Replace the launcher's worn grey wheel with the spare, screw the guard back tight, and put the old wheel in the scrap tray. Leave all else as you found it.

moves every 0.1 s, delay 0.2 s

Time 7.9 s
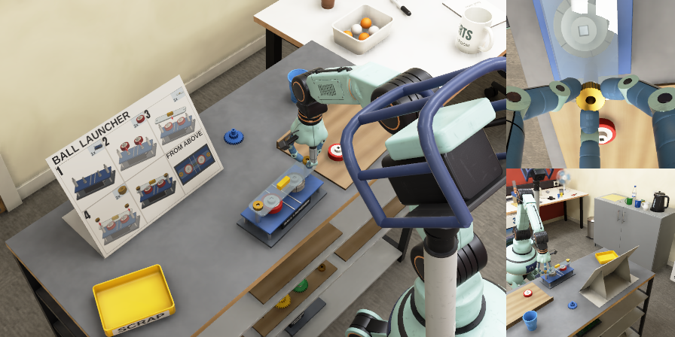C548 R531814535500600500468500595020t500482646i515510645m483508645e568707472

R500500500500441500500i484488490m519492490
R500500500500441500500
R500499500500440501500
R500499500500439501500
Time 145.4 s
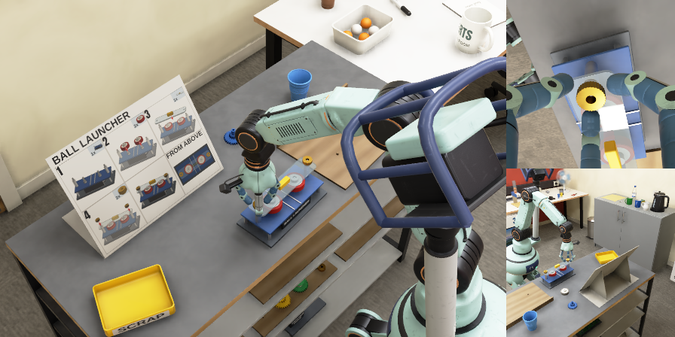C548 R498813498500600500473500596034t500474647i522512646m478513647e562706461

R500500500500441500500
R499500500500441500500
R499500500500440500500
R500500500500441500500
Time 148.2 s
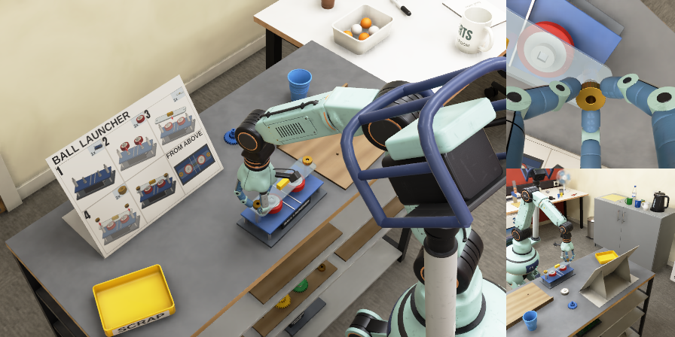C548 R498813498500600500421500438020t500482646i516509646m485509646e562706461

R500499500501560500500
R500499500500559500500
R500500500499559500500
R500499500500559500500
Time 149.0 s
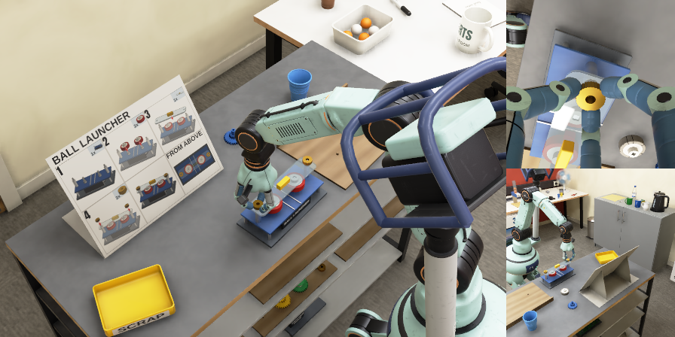C548 R498814498500600500457500590020t500482646i516509646m485509646e562706461

R500499500500560499500
R500500500500560499500
R500499500500559500500
R500499500501560500500
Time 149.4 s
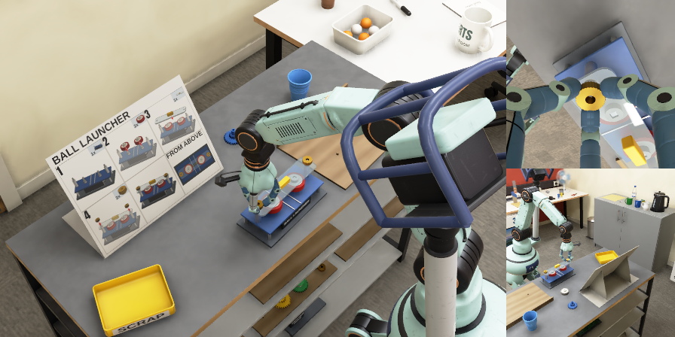C548 R498814498500600500533500595020t500482646i516509645m484509646e562706461

R500499500500559499500
R500499500500560499500
R500500500500560499500
R500499500501556500500t500511495i486493493m513491493
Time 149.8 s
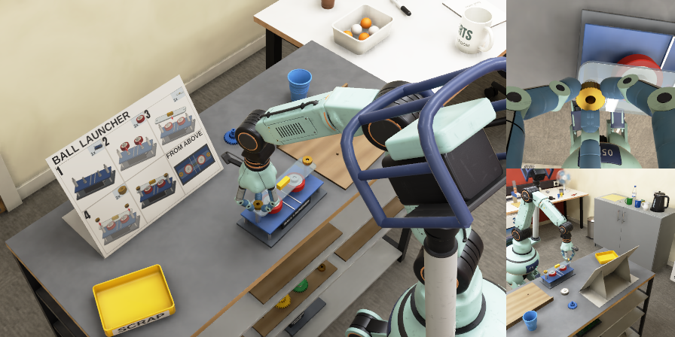C548 R498814498500600499594500534020t500482646i516509645m484509646e562706461

R500499500500535500500t500504499i495498498m505497498
R500499500500513500500t500499500i501500500m499500500
Rt500497500i503501500m497501500
Rt500496500i503502500m496502500
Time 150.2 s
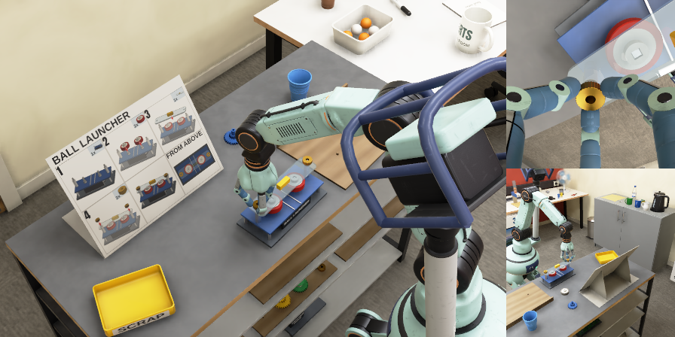C548 R498813498500600499595500470022t500481647i516509646m484509646e562706461

hold
Rt500497500i502501500
R500501500500496500500i502501500m498501500
R500501500500475500500m499501500
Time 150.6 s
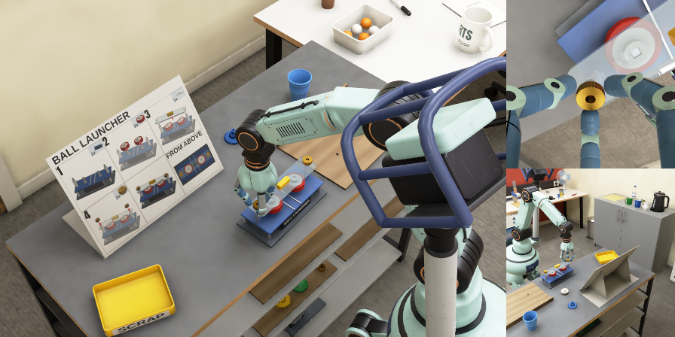C548 R498813498500600500595500470030t500477647i519511646m480511646e562706461

R500500500500453500500t500499500i502501501m499501500
R500500500500443500500
R500500500500441501500
R500500500499440501500
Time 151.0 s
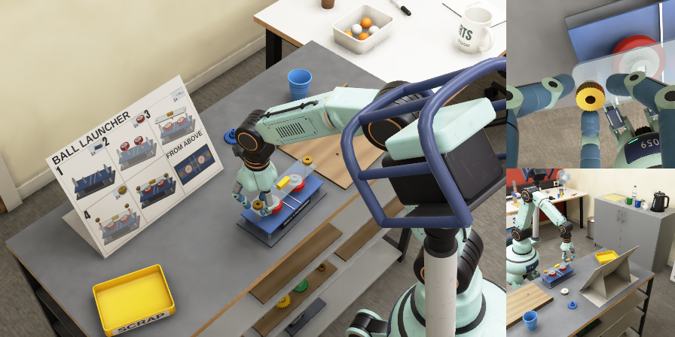C548 R498813498500600500599500516034t500475646i521512646m478512647e562706461

R500500500500440500500
R500500500500441500500
R500500499500441500500
R500500500499440501500
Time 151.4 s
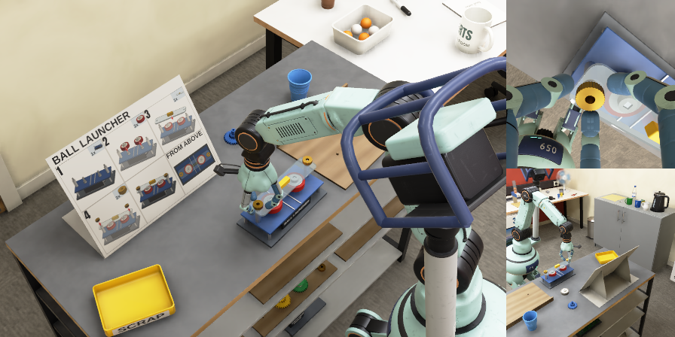C548 R498813498500600500549500587034t500475646i522512647m478512647e562706461

R500500500499440501500
R500500500500440501500
R500500500500440500500
R500500500500440500500
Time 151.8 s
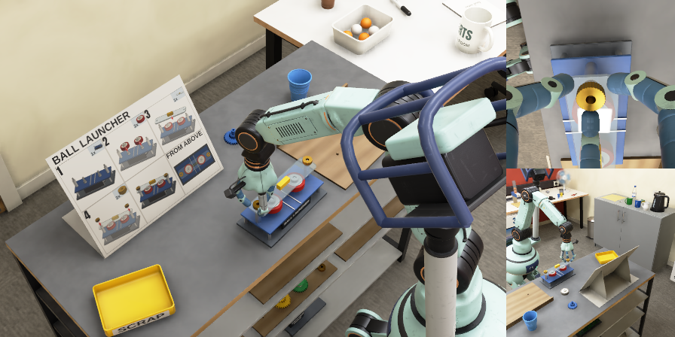C548 R498813498500600500463500593034t500475646i522512647m478512647e562706461

R500500500500439501500
R500500500500439501500
R500500500500440500500
R500500500500440500500
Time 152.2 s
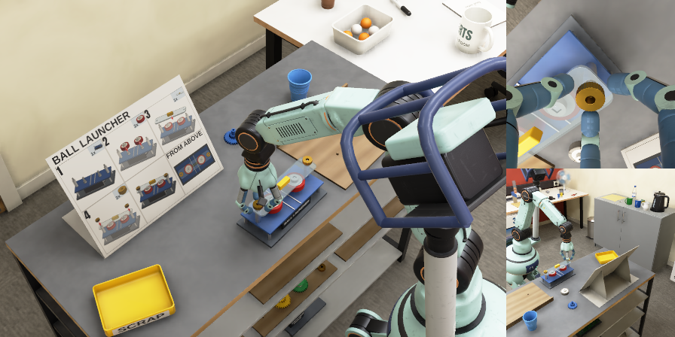C548 R498813498499600500402499518034t500475646i522512647m478512647e562706461

R500500500500441500500
R500500500500441500500
R500500500500440501500
R500500500500440501500
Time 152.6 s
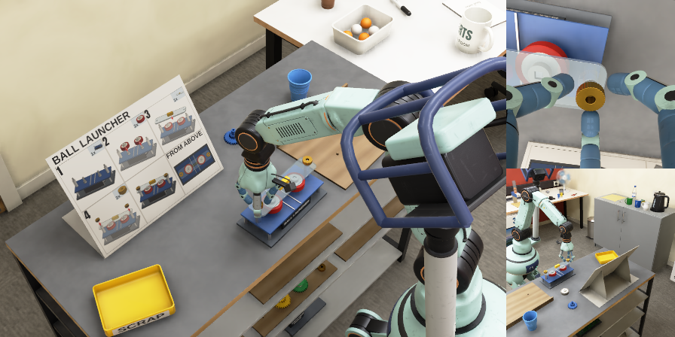C548 R498813498500600500418500443034t500475646i522512647m478512647e562706461

R500500500500440500500
R500500500500441500500
R500500500500441501500t500505500i495498500m504498500
R500500500500440501500
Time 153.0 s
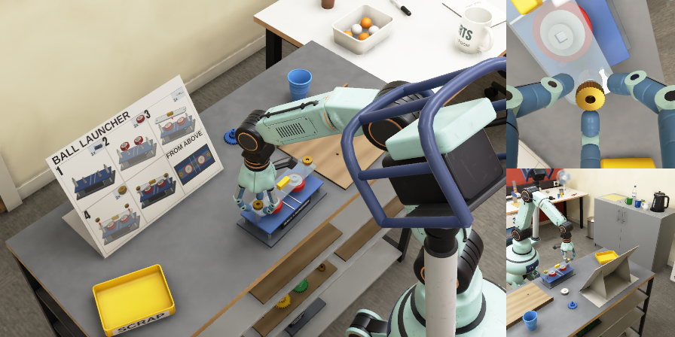C548 R498813498500600500504500400034t500475646i522512647m478512647e562706461

R500500500500444500500t500505500i495497500m504498500
R500500500500465500500t500504500i496497500m504498500
Rt500504499i495497498m505497498
Rt500509496i488493493m511494494
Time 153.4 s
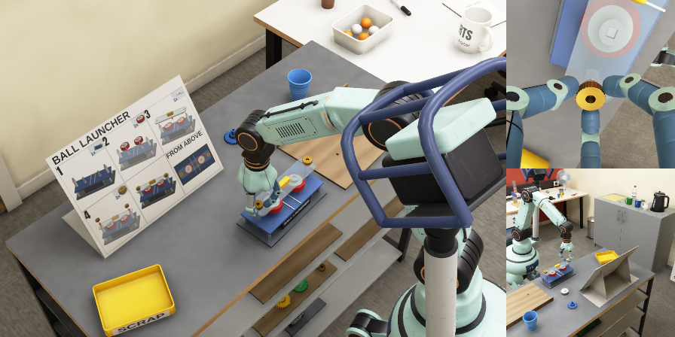C548 R498813498500600500569500427025t500480647i518510647m482510647e562706461

R500500500500504500500t500511494i486491491m514493492
R500500500500525500500i487492492m513493493
R500499500500547500500t500510495m512493494
R500499500500557499500i486492492m512492493
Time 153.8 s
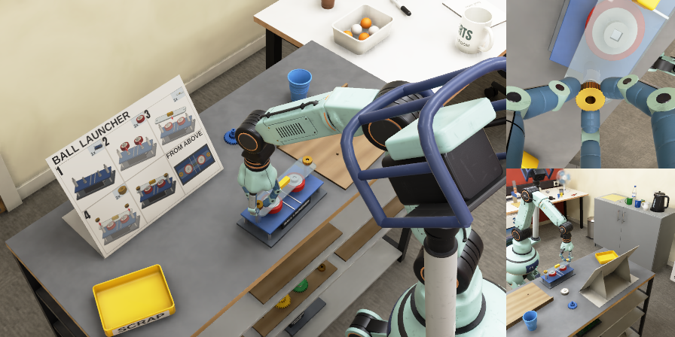C548 R498814498500600500559500420021t500481646i516509646m484510646e562706461

R500499500500560499500t500512494i484491491m514491492
R500499500500560499500t500514494i482491490m516490491
R500499500500560500500t500514493i481490489m517489490
R500499500500559500500
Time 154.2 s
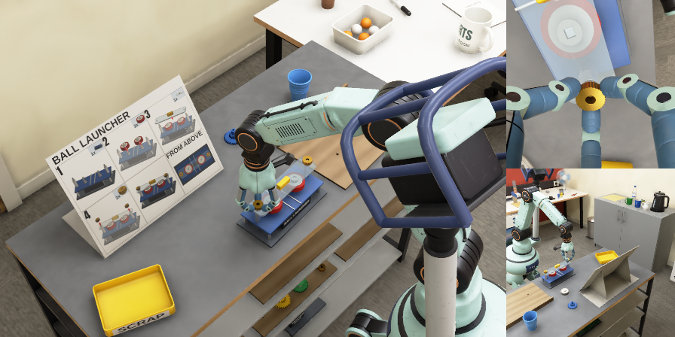C548 R498814498500600500488500401021t500481646i516509646m484510645e562706461

R500499500500560499500t500514493m516489490
R500499500500560499500
R500499500500560499500
R500499500500559500500
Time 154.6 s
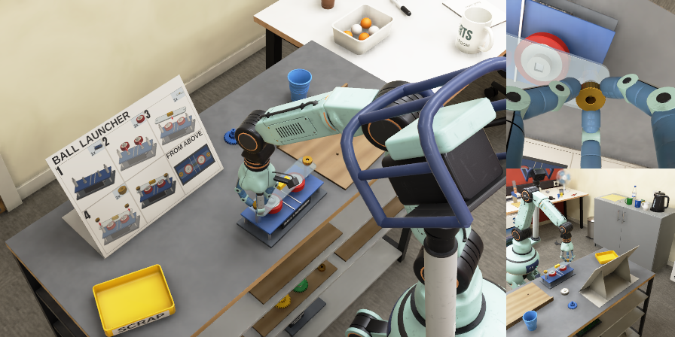C548 R498814498500600500409500458020t500482646i516509646m485509645e562706461

R500499500500559500500
R500499500500559499500
R500499500500560499500
R500499500500559500500
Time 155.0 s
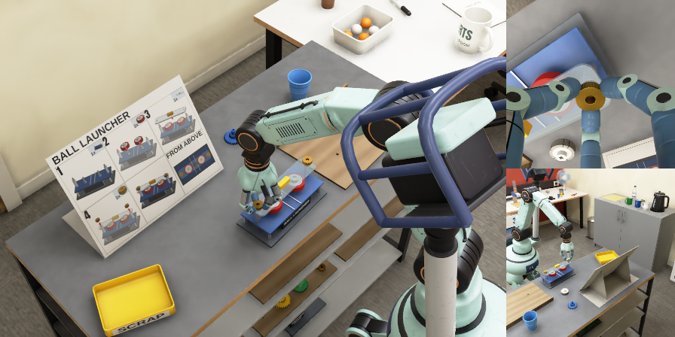C548 R498814498500600500410500544020t500482646i516509646m485509645e562706461

R500499500500559500500
R500499500500560499500
R500499500500559499500
R500499500501559500500
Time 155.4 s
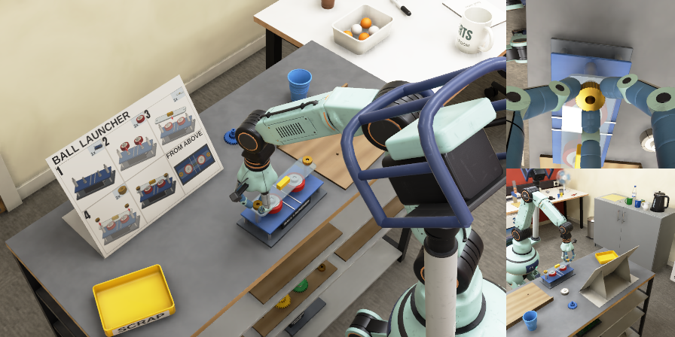C548 R498814498500600499477501597020t500482646i516509646m484509645e562706461

R500499500501560500500
R500499499500560499500
R500499500500560499500
R500499500500560500500
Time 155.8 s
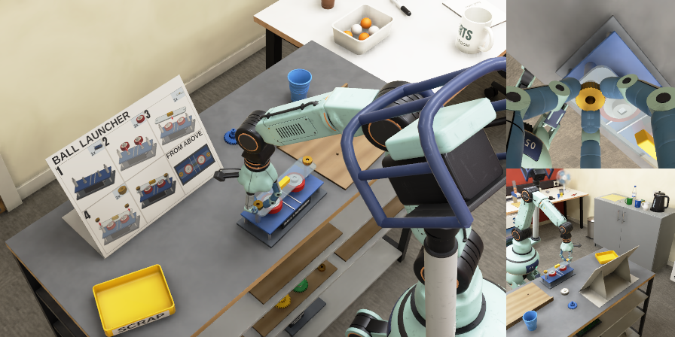C548 R498814498500600500552500585020t500482646i516509646m484509645e562706461

R500499500500559500500
R500499500500560499500
R500499500500556499500t500511495i486493492m512491493
R500499500501534500500t500504498i495497498m504497498
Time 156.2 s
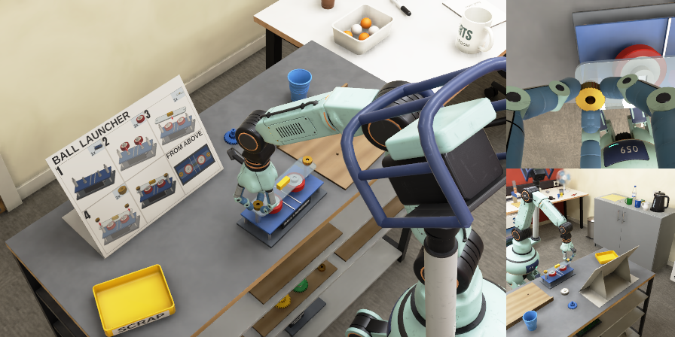C548 R498814498500600499599500512020t500482646i516509646m484509645e562706461

R500499500501513500500t500499500i501500500m499500500
Rt500497500i503501500m498501500
Rt500496500i503502500m497502500
hold
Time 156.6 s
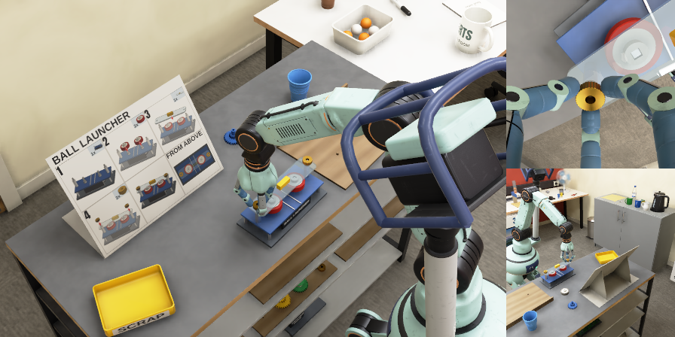C548 R498814498500600500595500470024t500480646i517509646m483510646e562706461

Ri502502500
R500500500499496500500t500499500i502501500m498501500
R500500500499475500500t500498500i502501500
R500500500500453500500m498501501
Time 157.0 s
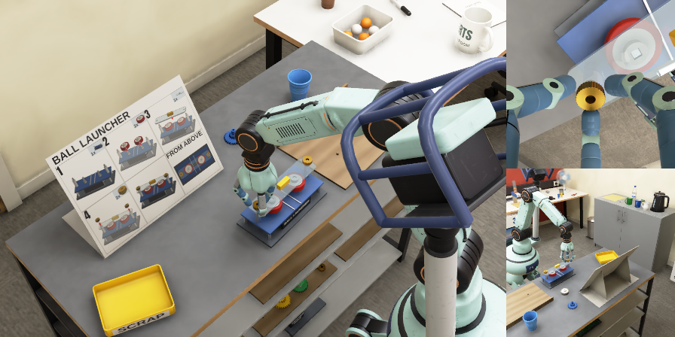C548 R498814498500600500596500471030t500477646i520511646m480512646e562706461

R500500500500443501500
R500500500500440501500
R500501500500441501500
R500500500500440500500t500500501
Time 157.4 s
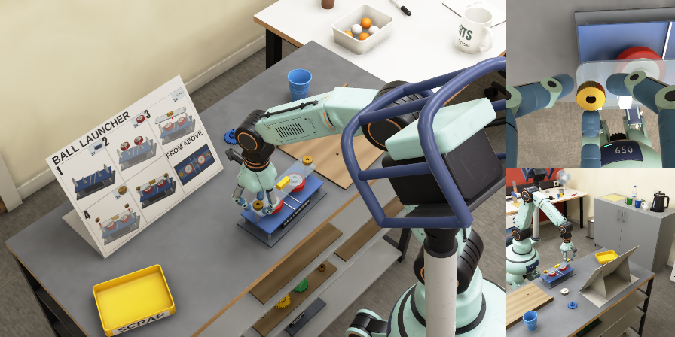C548 R498814498500600500588500548034t500475646i522512646m478513647e562706461

R500500500500440500500
R500500500500441501500
R500500500499441501500
R500500500499440500500
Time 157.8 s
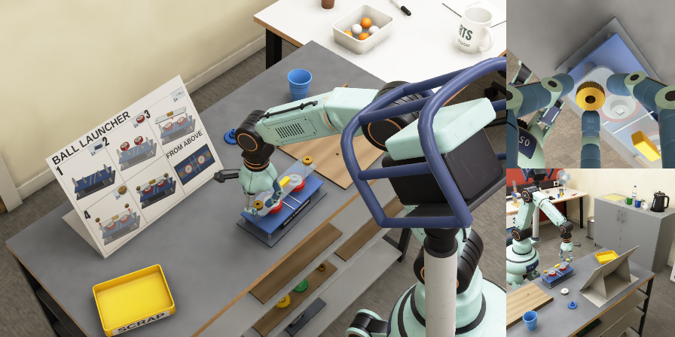C548 R498814498500600500528500596034t500475647i522512646m478513647e562706461

R500500500500439500500
R500500500500441501500
R500500500500441501500
R500500500500440500500
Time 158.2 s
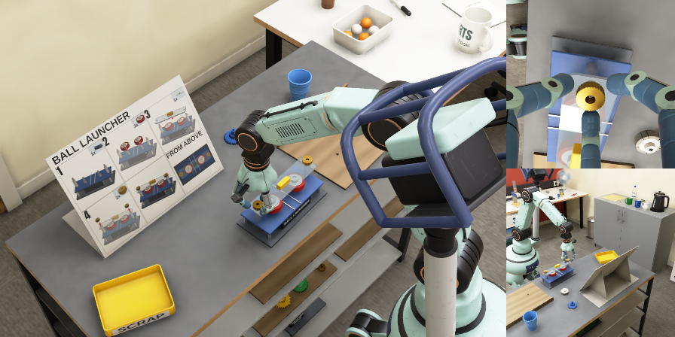C548 R498814498500600500442500582034t500475647i522512646m478513647e562706461

R500500500500440500500
R500500500500441500500
R500500500500440501500
R500500500500440501500
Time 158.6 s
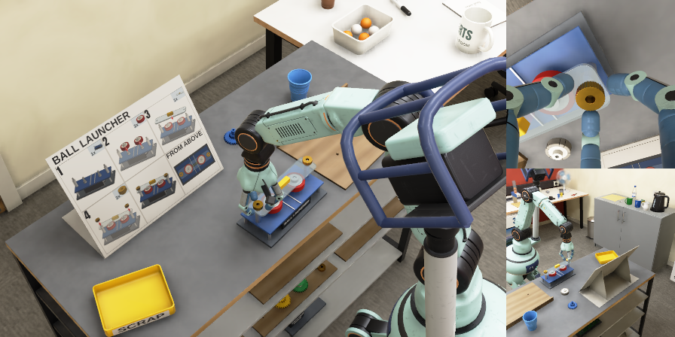C548 R498814498500600500400500495034t500475647i522512646m478513647e562706461

R500500500500440500500
R500500500500440500500
R500500500500441500500
R500500500500440500500
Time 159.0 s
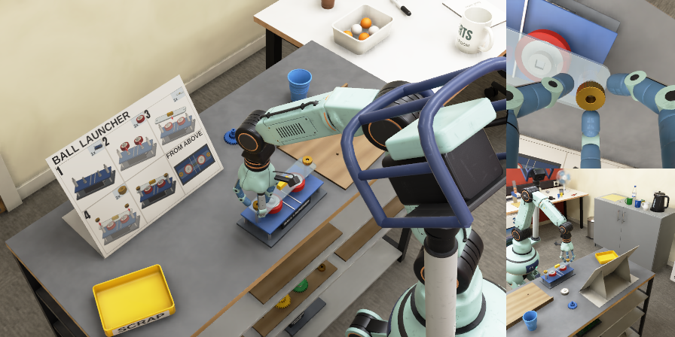C548 R498814498500600500442500419034t500475647i522512646m478513647e562706461

R500500500500440501500
R500500500500440501500t500506500i496498501m505497500
R500500500500440500500
R500500500500444500500t500506500i496498500m505497500
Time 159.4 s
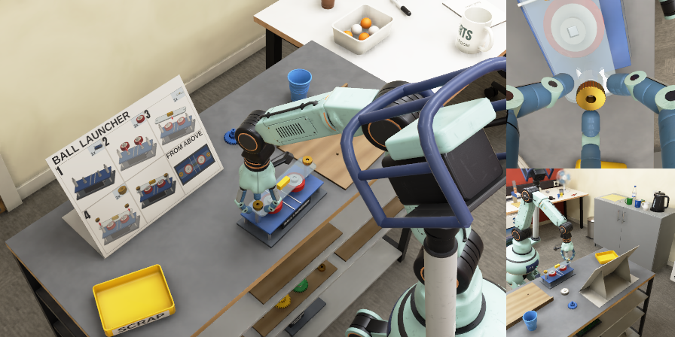C548 R498814498500600500527500404032t500476647i521512647m479512647e562706461

R500500500500464500500t500502499i498499499m502499499
Rt500507497i491495496m508495496
Rt500513493i484491491m516491491
R500500500500505500500t500516492i481489489m520489488
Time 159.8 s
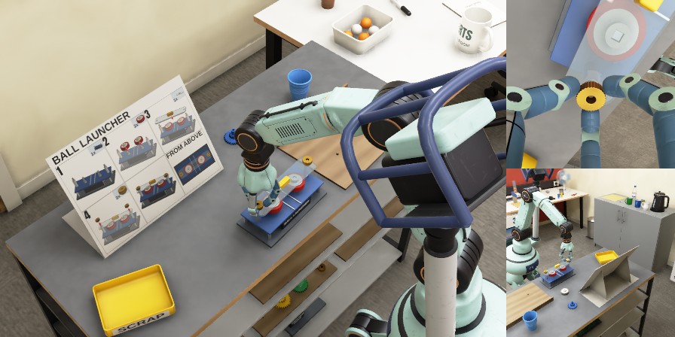C548 R498814498500600500572500431024t500480647i518510647m482510647e562706461

R500500500500525500500t500510495i488493493m513493493
R500499500500547500500i488493494
R500499500500558500500t500510495i487493493m513492493
R500500500500560500500t500512494i484492491m515491491
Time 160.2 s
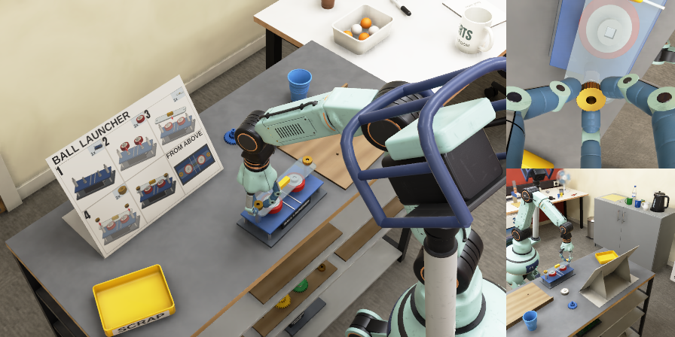C548 R498814498500600500543500410021t500482646i516509646m484510646e562706461

R500500500500559499500t500514493i482491490m517489490
R500499500500560499500t500515493i481491490
R500499500500560500500
R500499499500560500500
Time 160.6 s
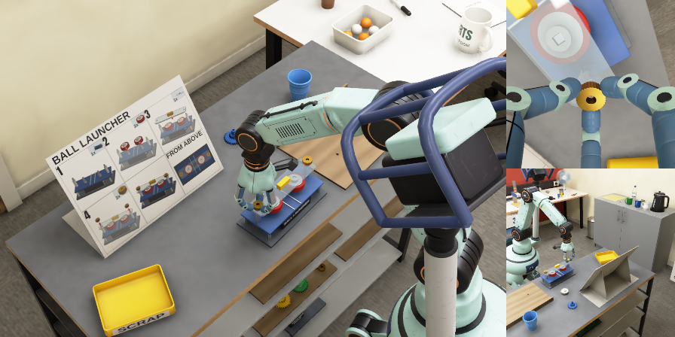C548 R498814498500600500457500410020t500482646i516509646m484509646e562706461

R500499499500560499500
R500499500500560499500
R500499500500560500500
R500499500500559500500
